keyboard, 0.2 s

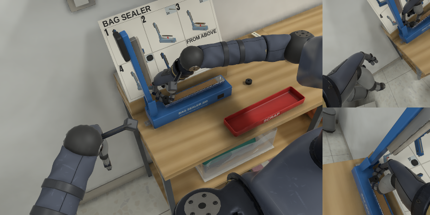R -73 720 682, 1 100 0, -89 1 45, 19, tips 15 31 124, 24 64 125, 6 65 125, -10 40 58, -21 40 53. L -236 626 409, 0 100 0, 41 0 -91, 70, tips 15 -4 125, 24 -89 126, 6 -89 125, -10 -40 66, -22 -39 60. Base. Camera 810, -9 74 66, 99 12 0

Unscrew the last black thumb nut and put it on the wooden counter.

R> q8 thumb 0 -6 1 index 1 4 1 middle 0 4 1 ring 0 0 1 little 0 0 1
